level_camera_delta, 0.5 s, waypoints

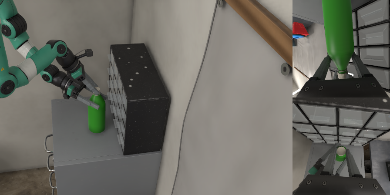R -132 841 1072, 56 82 14, 23 0 -97, 29. L -112 903 1066, 90 27 -34, 35 0 94, 59. Base. Camera 1916, 6 63 78, 100 -9 0

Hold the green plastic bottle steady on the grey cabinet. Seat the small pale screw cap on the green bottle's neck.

R500501502500553500471 L500500500500500500490
